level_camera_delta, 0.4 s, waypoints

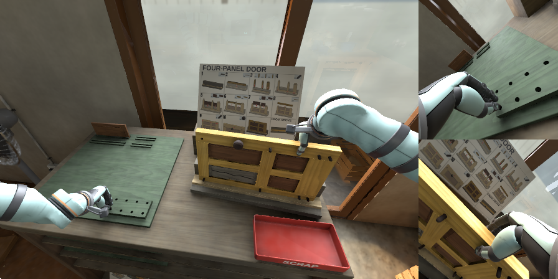R 261 364 407, 0 100 0, 25 0 97, 17, tips 14 22 105, 20 52 105, 6 52 105. L -354 561 349, 2 100 9, 16 9 -98, 0, tips 14 -31 104, 20 -43 105, 6 -45 105. Base. Head 14 36. Camera 1458, -1 63 78, 100 1 0

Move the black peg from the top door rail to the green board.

R500500501500500500485t502518495i498491497m499492497 L499506501500500500500t500497499i499501499m500502499 B500500500
